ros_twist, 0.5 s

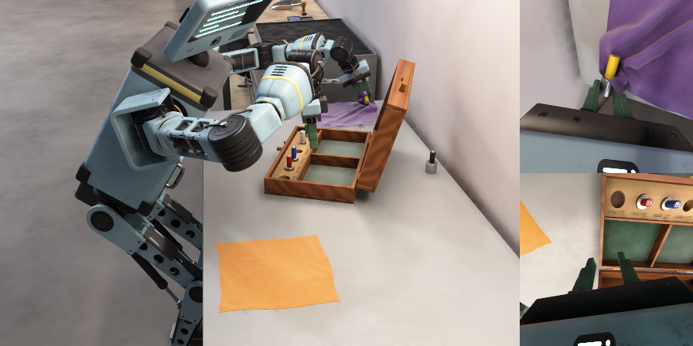R 480 -209 172, 10 1 -99, -13 99 0, 40. L 652 498 45, 45 18 -87, -89 3 -46, 23. Base. Camera 527 -1570 794, -12 88 -47, 99 12 -4

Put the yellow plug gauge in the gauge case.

right_twist: {linear: {x: 0.000, y: 0.000, z: 0.000}, angular: {x: 0.00, y: 0.00, z: 0.00}}
right_gripper: {position: 0.040}
left_twist: {linear: {x: 0.011, y: -0.018, z: 0.001}, angular: {x: 0.00, y: 0.00, z: -0.02}}
left_gripper: {position: 0.013}
cmd_vel: {linear: {x: 0.000, y: 0.000}, angular: {z: 0.020}}
